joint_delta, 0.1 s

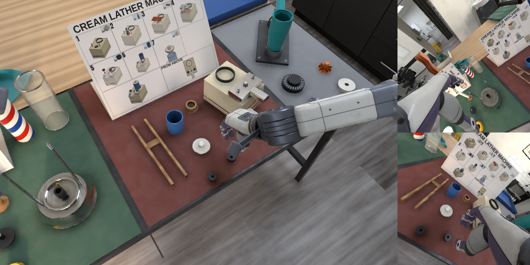R joints 96 58 -114 120 44 -59 79, 529 -229 92, 0 -1 -100, 100 1 0, 36, tips 15 22 124, 24 73 126, 6 72 125, -10 40 66, -21 39 60. L joints 96 47 -57 101 71 -102 46, 564 233 409, 0 0 -100, -100 0 0, 96, tips 15 12 123, 21 -106 124, 4 -106 125, -13 -107 122, -28 -104 102. Torso joints 683. Camera 227 82 794, 45 -29 -84, -54 -84 0

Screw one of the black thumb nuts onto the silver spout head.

R465507490488465563465503t500498500i500501500m500501500r500500500l500500499
